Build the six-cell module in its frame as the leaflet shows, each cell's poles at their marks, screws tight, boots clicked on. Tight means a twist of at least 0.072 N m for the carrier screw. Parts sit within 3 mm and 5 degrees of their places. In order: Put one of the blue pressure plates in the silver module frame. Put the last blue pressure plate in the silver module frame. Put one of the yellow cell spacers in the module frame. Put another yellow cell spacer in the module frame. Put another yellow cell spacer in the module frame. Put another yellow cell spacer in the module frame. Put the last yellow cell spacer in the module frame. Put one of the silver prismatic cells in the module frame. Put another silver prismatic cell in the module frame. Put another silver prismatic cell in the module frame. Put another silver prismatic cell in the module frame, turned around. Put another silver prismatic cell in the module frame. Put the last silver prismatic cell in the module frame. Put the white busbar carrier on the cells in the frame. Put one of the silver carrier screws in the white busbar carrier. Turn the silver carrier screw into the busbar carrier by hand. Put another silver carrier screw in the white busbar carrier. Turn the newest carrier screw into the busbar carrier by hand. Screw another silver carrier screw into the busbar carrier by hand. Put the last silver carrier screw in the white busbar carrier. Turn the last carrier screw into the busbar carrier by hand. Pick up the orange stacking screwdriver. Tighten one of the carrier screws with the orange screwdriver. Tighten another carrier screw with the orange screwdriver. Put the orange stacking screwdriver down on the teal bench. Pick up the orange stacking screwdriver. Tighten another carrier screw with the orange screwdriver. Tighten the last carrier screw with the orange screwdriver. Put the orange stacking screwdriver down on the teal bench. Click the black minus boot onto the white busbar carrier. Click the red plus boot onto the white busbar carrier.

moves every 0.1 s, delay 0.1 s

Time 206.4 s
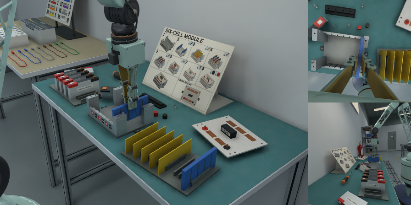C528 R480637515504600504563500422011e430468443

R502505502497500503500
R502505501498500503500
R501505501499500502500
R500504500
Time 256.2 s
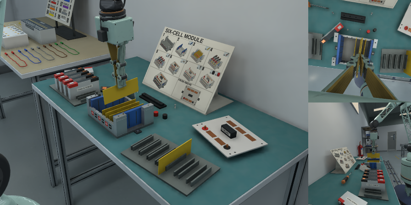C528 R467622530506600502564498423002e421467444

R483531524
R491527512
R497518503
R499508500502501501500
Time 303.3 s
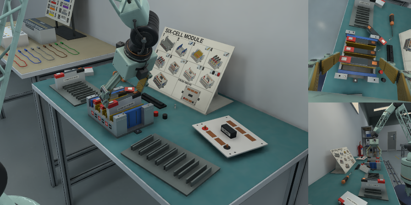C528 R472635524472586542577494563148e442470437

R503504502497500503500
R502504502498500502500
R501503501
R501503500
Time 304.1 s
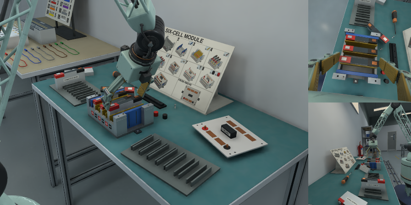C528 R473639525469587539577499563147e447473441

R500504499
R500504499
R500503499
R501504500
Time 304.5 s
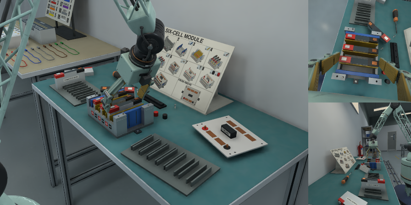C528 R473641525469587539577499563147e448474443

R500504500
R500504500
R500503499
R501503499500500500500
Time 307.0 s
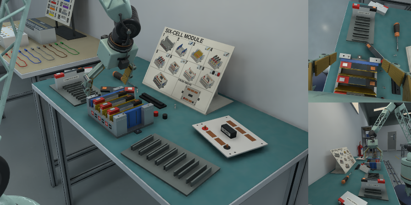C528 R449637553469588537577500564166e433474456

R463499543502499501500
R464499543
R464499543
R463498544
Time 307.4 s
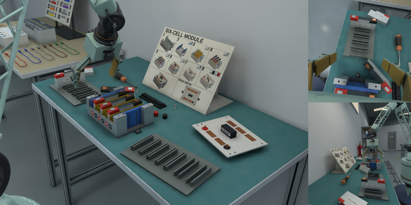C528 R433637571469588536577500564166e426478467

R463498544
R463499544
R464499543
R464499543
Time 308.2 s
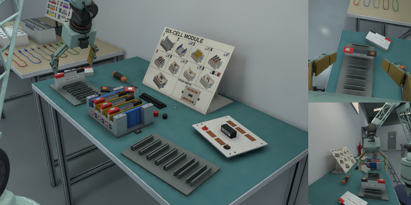C528 R403636607469588536577501564166e412488487

R489499514
R495500506
R500500501502500501500
hold
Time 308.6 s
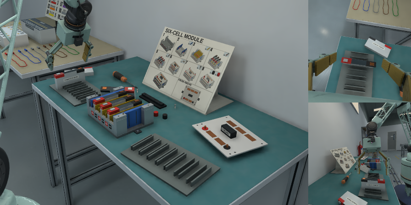C528 R399636612469587537577500564166e411489488

hold
hold
R500509500
R500518500500501500500
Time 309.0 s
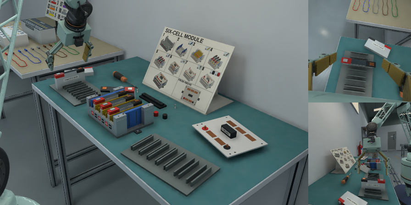C528 R399636612468587538577500564166e411489489

R500521500
R500516499500501500464
R500508500
R500503500500500500500
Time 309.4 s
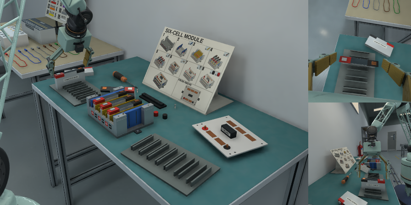C528 R399643612469587538577500563166e411492492

hold
R500500500
hold
hold
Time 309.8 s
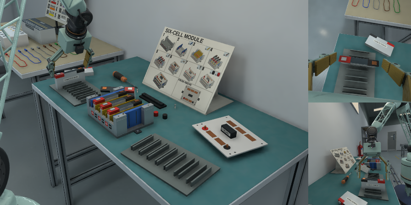C528 R399644612468587538577500564164e411492492

hold
hold
hold
R500498500
R500490500
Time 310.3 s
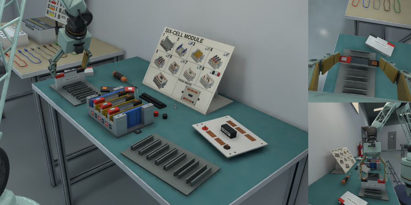C528 R399644612468587538577500564148e411492492

R500478500
R501462500
R502452498500501500500
R507456492499507499500
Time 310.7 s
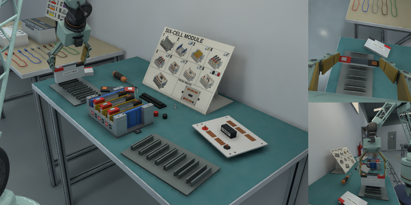C528 R399631611469587538578500563147e410487485

R512466486498514499500
R517480481497519498500
R520490476496522498500
R520496475495524498500
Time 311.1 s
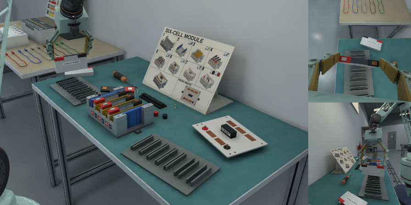C528 R406621604481589542591501541147e408478473

R520497475494523498500
R520498476494522499500
R520499476494523499500
R520499475495524499500
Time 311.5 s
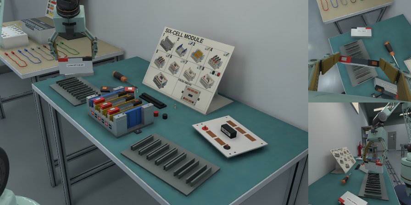C528 R414621594495592539600502508147e405474465

R521498473495525500500
R523499472495526500500
R524499472495527501500
R525499470495529501500
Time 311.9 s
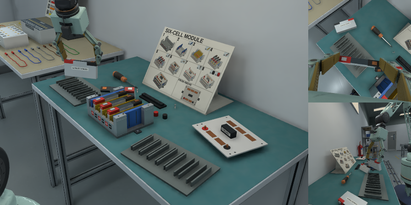C528 R424620582507594533595503470147e405471460

R526498468496530501500
R527499467497531501500
R528499465498533500500
R529499465499534500500
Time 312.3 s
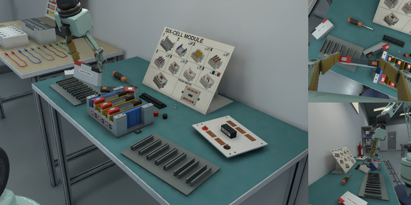C528 R435620569518595525572504431147e405469454

R529499463499535500500
R531499463499535499500
R530498463499535498500
R530499462499536497500
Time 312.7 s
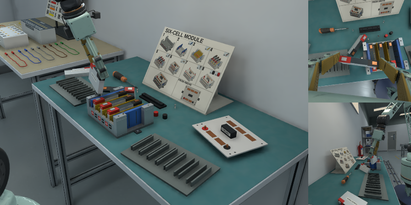C528 R448620554528595514529506404147e407467450

R530499462499536496500
R530499463499535494500
R530499463498535493500
R530500463497535493500
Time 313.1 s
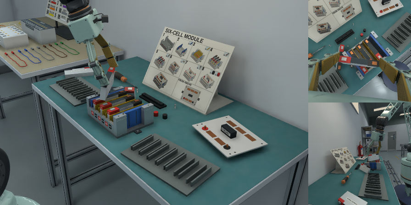C528 R461620538537593497478506403147e409468450

R530500464496535493500
R528500465496534493500
R526502466495532493500
R522505472495526495500
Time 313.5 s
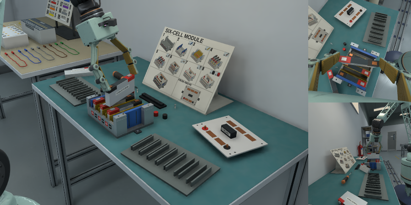C528 R473620523538589474434506425147e415471457

R515509481496518497500
R508509489497510498500
hold
hold
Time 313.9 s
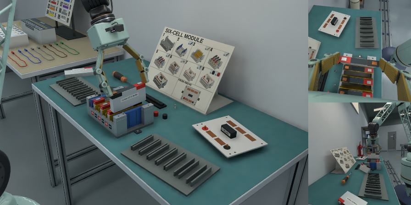C528 R478623518535586464422505438147e419474462

hold
hold
hold
R500499500
R500501500
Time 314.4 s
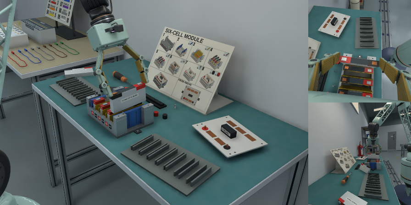C528 R477623518535586464422506437147e419474462

R500502500
R500503500
R499504500
R499504500
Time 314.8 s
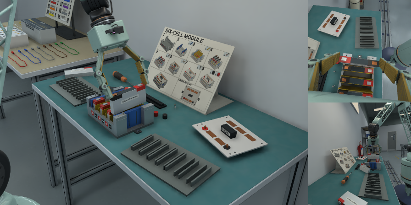C528 R477625518535586464422506437147e419475463

R500504500
R500503500
R500504500
R499504500
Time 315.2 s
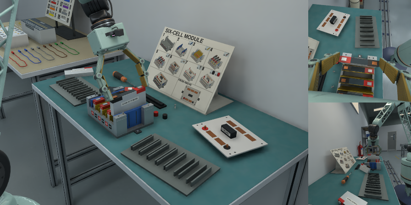C528 R477627518535586464422506437147e420475465

R500504500
R500503500
R500504500
R499504500
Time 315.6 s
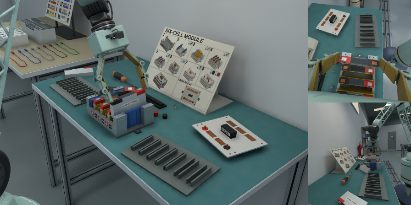C528 R477629518535586464422506437147e420476466

R499504500
R500503500
R500503501501499500500
R500503501
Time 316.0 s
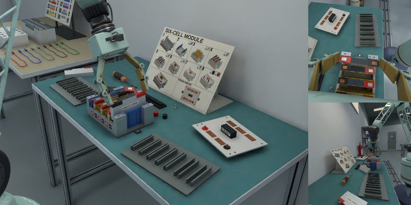C528 R477632518535587464423506437147e420477467

R500503500
R499503499
R498503499
R498503499
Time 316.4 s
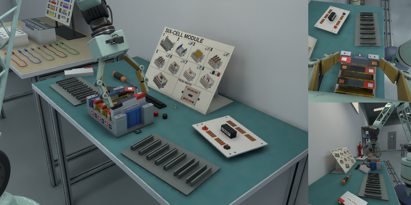C528 R477634517536587465423506437147e421477468

R499503500
R500503501499501501500
R501503501498501502500
R502504502497500503500
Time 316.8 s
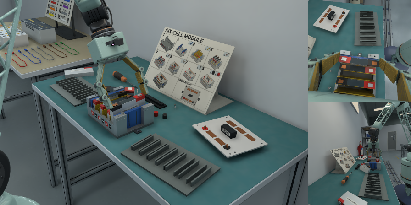C528 R477635518534587463422504437147e422478470

R502504502498499503500
R502504501499500502500
R501503500
R500503501500500500500
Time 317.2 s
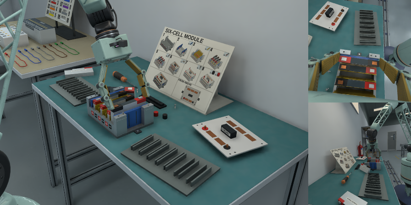C528 R478638518531587461422500437147e424480472

R500503500
R500504500
R500504500
R499504500
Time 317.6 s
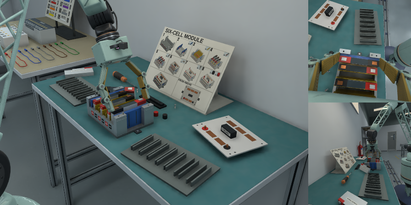C528 R478640518531587461422500437147e424481474

R499503500
R500503500
R500503500
R500504500
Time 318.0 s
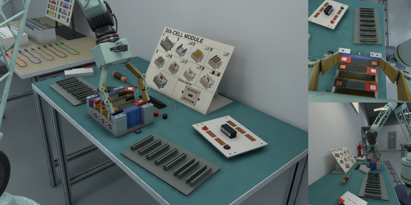C528 R478642518531587461422500437147e425482475

R500504501
R500503501
R499503500
R500499500
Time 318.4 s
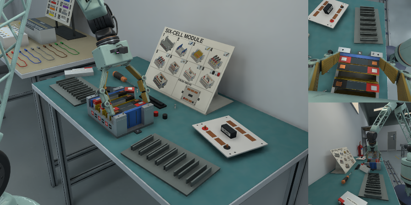C528 R478643518532587461422500437148e425483476

hold
hold
hold
hold
hold
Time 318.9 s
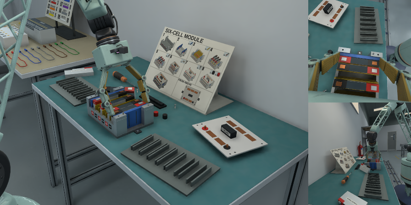C528 R478643518531587461422500437147e425483476

R500500500500500500515
R500500500
hold
hold
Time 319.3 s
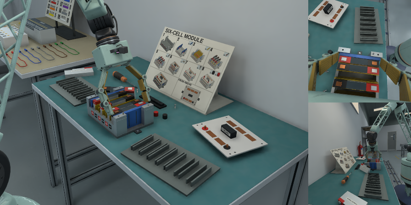C528 R478643518532587461422500437163e425483476

R499498501
R498492505501502501500
R495486513503506502503
R491488529507512505500
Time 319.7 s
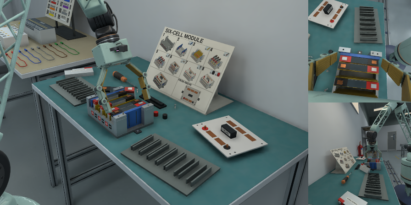C528 R477640521529588462420501440166e425482475

R486493543510518507500
R484499551513522508500
R482502553515523508500
R482503553516522507500
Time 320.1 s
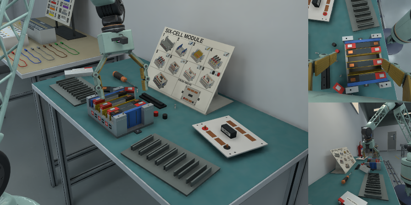C528 R470638540511595471406500466166e428485478

R482503553517522505500
R483502551517522504500
R485503546516519503500
R488502536513515502500
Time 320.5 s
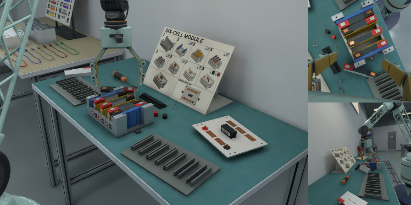C528 R463639561501599489400500496166e429487481

R491501524510510501500
R496501512
R499501503504501501500
R500501500
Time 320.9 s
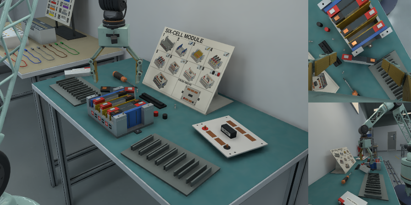C528 R461640568499600497400500505166e428486480

hold
R499502501
R500510500
R500517500
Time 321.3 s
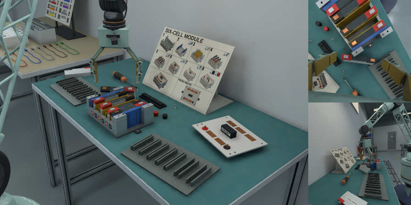C528 R461641568499600498400499505166e429486480

R500519500500500499500
R500515499500500499465
R500508500
hold
